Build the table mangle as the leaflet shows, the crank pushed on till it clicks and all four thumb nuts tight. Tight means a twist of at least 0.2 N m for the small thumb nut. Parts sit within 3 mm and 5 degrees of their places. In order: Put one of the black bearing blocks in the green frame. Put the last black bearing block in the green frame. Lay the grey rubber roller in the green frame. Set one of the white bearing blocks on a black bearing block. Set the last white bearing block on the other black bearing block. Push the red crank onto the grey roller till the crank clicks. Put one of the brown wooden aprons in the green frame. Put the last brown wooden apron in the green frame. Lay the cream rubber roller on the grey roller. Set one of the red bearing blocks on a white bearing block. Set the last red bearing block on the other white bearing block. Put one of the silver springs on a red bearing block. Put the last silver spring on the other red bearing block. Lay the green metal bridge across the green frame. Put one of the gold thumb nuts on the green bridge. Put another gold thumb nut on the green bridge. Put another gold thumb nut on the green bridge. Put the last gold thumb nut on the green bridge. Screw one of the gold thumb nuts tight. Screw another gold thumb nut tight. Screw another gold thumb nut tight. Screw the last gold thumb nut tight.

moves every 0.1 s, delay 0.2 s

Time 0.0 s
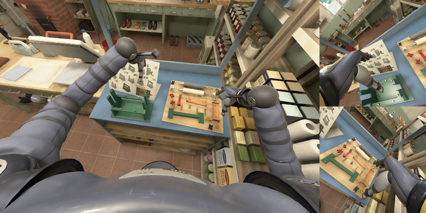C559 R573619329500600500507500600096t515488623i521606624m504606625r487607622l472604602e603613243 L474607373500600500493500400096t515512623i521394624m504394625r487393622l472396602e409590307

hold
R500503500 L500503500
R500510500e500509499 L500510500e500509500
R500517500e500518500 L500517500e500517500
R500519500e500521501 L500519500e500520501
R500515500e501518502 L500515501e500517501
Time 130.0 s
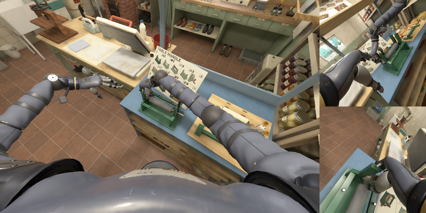C559 R475651369500600501416500554036t513518624i523568626m506569625r487587621l474586604e550600299 L427623351541590515416544468096t515512623i521394624m504394625r487393622l472396602e370586263

Ri498503499m499503500l500504499
Rl500503499
Ri499503500l500502500
hold
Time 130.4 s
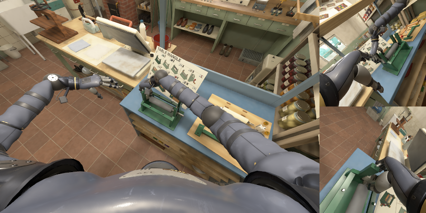C559 R475651369500600501416500554039t513519624i521572625m504573625r487587621l473591603e550600299 L427623351541590515416544468096t515512623i521394624m504394625r487393622l472396602e370586263

R501499500l500501500
R501494500l500502500
R500486500
R500477500
R500470500l500502500
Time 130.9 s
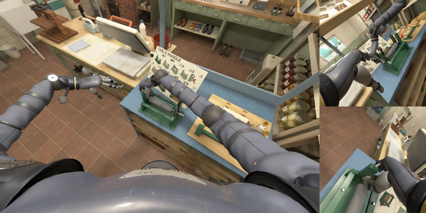C559 R475648369500600501416500554040t513519624i521573625m504574625r487587621l473594603e551600300 L427623351541590515416544468096t515512623i521394624m504394625r487393622l472396602e370586263

R501466500e507488509
R501466500l499502500
R500470500l499502500
R500476499
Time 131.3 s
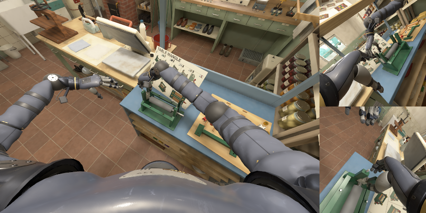C559 R475636369500600501416499554040t513519624i521573625m504574625r487587621l473596603e553597302 L427623351541590515416544468096t515512623i521394624m504394625r487393622l472396602e370586263

R500486499l500502499
Rl500502499
hold
Rl500501500
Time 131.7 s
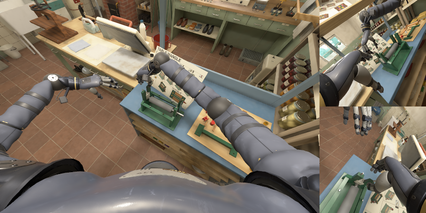C559 R475628369500600501416499554040t513519624i521573625m504574625r487587621l472599603e554593304 L427623351541590515416544468096t515512623i521394624m504394625r487393622l472396602e370586263

hold
Rl500501500
Re496503499
Rl500501500e489510494
R500500500l500501500e484514491
Rl500502500e481515489
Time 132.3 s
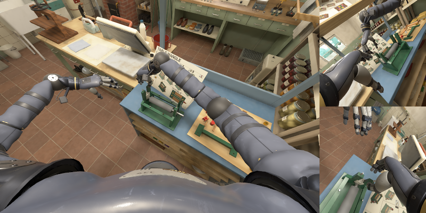C559 R475627369500600501416500554040t513519624i521573625m504574625r487587621l472600603e552595303 L427623351541590515416544468096t515512623i521394624m504394625r487393622l472396602e370586263

R500500500l499502499e479514488
Rl499503499e479511489
Rl499503499
Rl500502499e494502497
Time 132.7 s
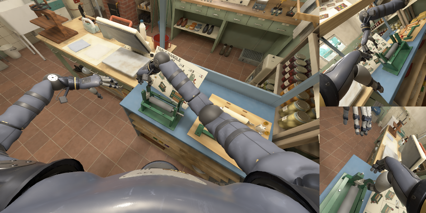C559 R475627369499600500416499554040t513519624i521573625m504574625r487587621l471602602e544601298 L427623351541590515416544468096t515512623i521394624m504394625r487393622l472396602e370586263

Rl500502499
Rl499503498
Rl499502499
R501499500
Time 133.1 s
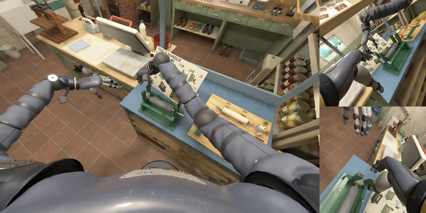C559 R475628369500600500416500554040t513519624i521573625m504574625r487587621l470607600e542602297 L427623351541590515416544468096t515512623i521394624m504394625r487393622l472396602e370586263

R512495497500504500500e515502501
R527491493500508500500l500501500e533504501
R539487490500511500500e547502501
R546484487499513500500l500502499e553499499
R549482487499513500500l499503498e554495497
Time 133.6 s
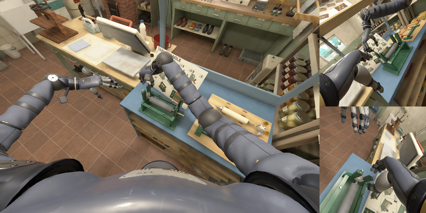C559 R483625367500600501420500560040t513519624i521573625m504574625r487587621l469608600e556603297 L427623351541590515416544468096t515512623i521394624m504394625r487393622l472396602e370586263

R549482487499513500500l500502499e548496493
R548483487499514500500l500502499e540499488
R548484487499514500500l500501499
R550485487499514500500
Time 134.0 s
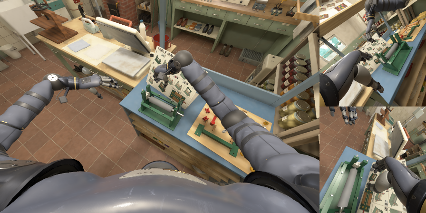C559 R501618362500600501432499574040t513519624i521573625m504574625r487587621l469610598e572602295 L427623351541590515416544468096t515512623i521394624m504394625r487393622l472396602e369586263

R551487487499515500500l499502499
R551489487500515500500l499502499
R551492487500514499500
R552495486499514499500
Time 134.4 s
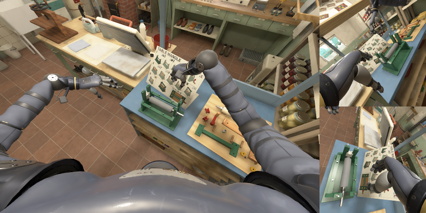C559 R526611355499600501453499588040t513519624i521573625m504574625r487587621l469611598e591602285 L427623351541590515416544468096t515512623i521394624m504394625r487393622l472396602e369586263

R551496486499515500500l500501499
R551499487499515500500
R552501487499515500500
R552504486500515499500
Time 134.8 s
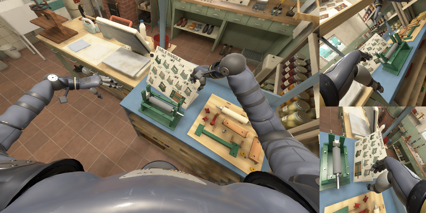C559 R549609349500600500474500597040t513519624i521573625m504574625r487587621l469610598e604601273 L427623351541590515416544468096t515512623i521394624m504394625r487393622l472396602e370586263

R551506486500514499500
R550508487500514500500e518497465
R550511487500514500500e513500465
R549513486499514499500e513497465
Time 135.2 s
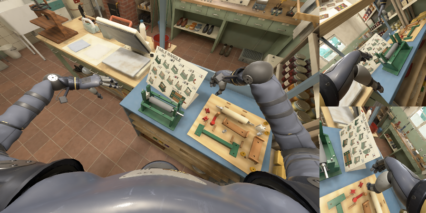C559 R572611342500600500496500600040t513519624i521573625m504574625r487587621l469610599e614599257 L427623351541590515416544468096t515512623i521394624m504394625r487393622l472396602e369586263

R549514487500514499500
R549517487500514499500
R548519487500514500500
R547520487500514500500
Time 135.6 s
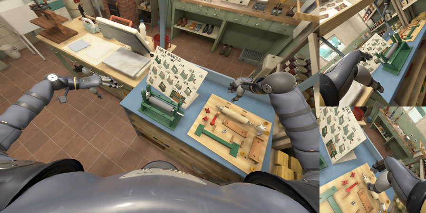C559 R594617336500600500518500598040t513519624i521573625m504574625r487587621l469610599e619597241 L427623351541590515416544468096t515512623i521394624m504394625r487393622l472396602e369586263

R546522487499513499500
R545524488500513499500
R544526488500513500500
R544528488500513500500
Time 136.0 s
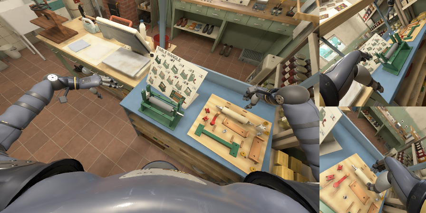C559 R615626330500600500538500593040t513519624i521573625m504574625r487587621l469610598e620596229 L427623351541590515416544468096t515512623i521394624m504394625r487393622l472396602e369586263

R543529489500512499500
R543529489500512499500
R543529488500512499500
R542529488500512499500
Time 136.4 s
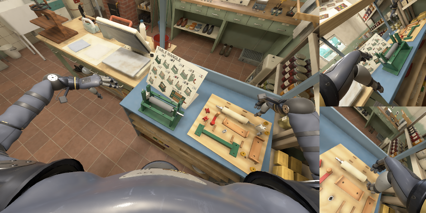C559 R634639325500600500555500584040t513519624i521573625m504574625r487587621l469610598e617599224 L427623351541590515416544468096t515512623i521394624m504394625r487393622l472396602e369586263

R542529489500513499500
R542529489500512499500
R539530490500511500500
R526527493500508500500
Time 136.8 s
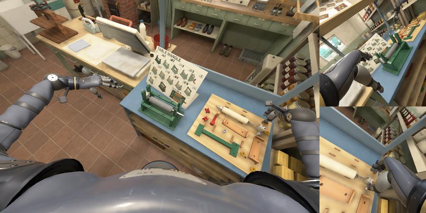C559 R653652320500600500570500571040t513519624i521573625m504574625r487587621l469611598e614602225 L427623351541590515416544468096t515512623i521394624m504394625r487393622l472396602e369586263

R512522497500504499500
R503513500
R499505500
hold
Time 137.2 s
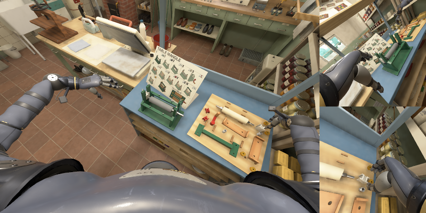C559 R663663317500600499577501564040t513519624i521573625m504574625r487587621l469611598e612605228 L427623351541590515416544468096t515512623i521394624m504394625r487393622l472396602e369586263

hold
hold
hold
R500500501
hold
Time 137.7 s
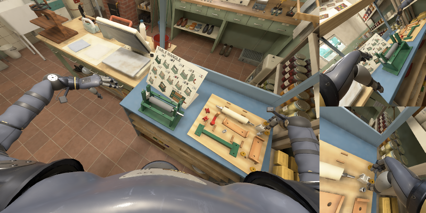C559 R663663317500600500577500564040t513519624i521573625m504574625r487587621l469611598e612605228 L427623351541590515416544468096t515512623i521394624m504394625r487393622l472396602e369586263

hold
hold
R500508501
R500516502
R499521502
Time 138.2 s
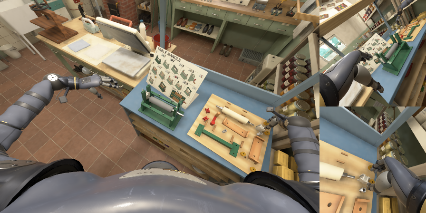C559 R663664317500600500577500564040t513519624i521573625m504574625r487587621l469611598e612605229 L427623351541590515416544468096t515512623i521394624m504394625r487393622l472396602e369586263

R499522501
R500518500501500500500
R500512500
R499506500
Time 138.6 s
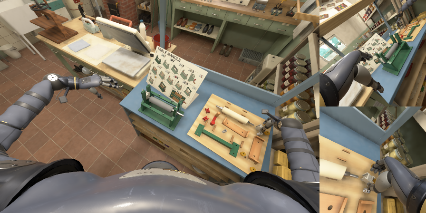C559 R663673318500600500577500564040t513519624i521573625m504574625r487587621l469611598e610608231 L427623351541590515416544468096t515512623i521394624m504394625r487393622l472396602e369586263

hold
hold
Rt501507501i500497501m500497501
Rt500506501i502497501m499497501
Rt500506501
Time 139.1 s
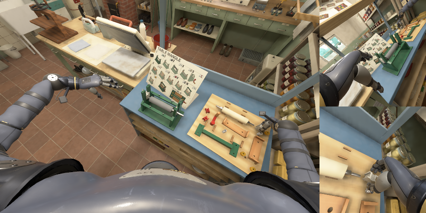C559 R663675318500600500577500564040t513519624i521573625m504574625r487587621l469611598e609609232 L427623351541590515416544468096t515512623i521394624m504394625r487393622l472396602e369586263

Rt500508500i501497501m499497501
Rt501508500m500497501
Rt501509499i500497500
Rt501509499i500497500m500497501
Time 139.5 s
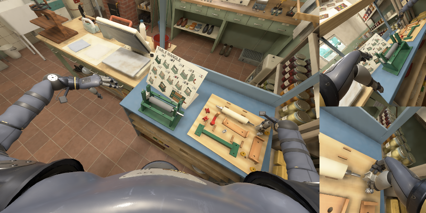C559 R663675318500600500577500564027t513528625i522570627m503570626r487587621l469611598e609609232 L427623351541590515416544468096t515512623i521394624m504394625r487393622l472396602e369586263

Rt501510498
Rt502511497i499497500m500497500
Rt501511497i499497500m500497500
Rt501511497i499497500m500497500
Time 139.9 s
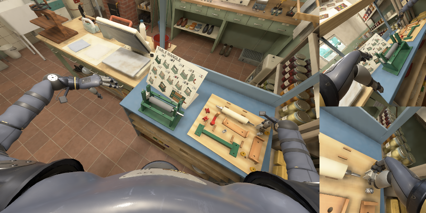C559 R663675318500600500577500564020t514534625i523569627m503569628r487587621l469611598e609609232 L427623351541590515416544468096t515512623i521394624m504394625r487393622l472396602e369586263

Rt501511497i500497500
Ri500497500
R500497500t500511497i501497500
R500493500
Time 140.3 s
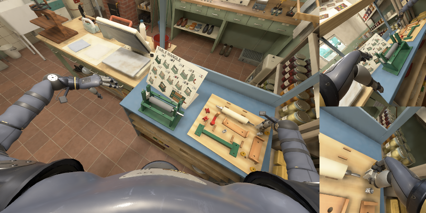C559 R663675318500600500577500564019t515537624i522571628m503570629r487587621l469611598e609609232 L427623351541590515416544468096t515512623i521394624m504394625r487393622l472396602e370586263

R501486500
R500481500
R500481500
R500484499
